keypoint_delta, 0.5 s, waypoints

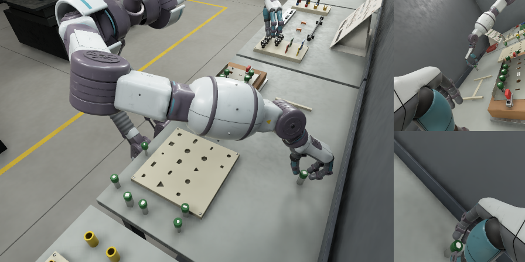R 336 658 473, 0 100 0, 98 0 -19, 24, tips 22 36 154, 34 79 155, 9 82 154. L 357 539 1198, 7 91 -40, -15 41 90, 50, tips 21 -23 154, 30 -93 154, 6 -93 154. Base. Camera 1567, 0 71 70, 100 0 0

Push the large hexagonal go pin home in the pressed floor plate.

R501509501521499495477499504t500508498i499493499m499495499 L499500499502498497500502505t500500500 B500500500
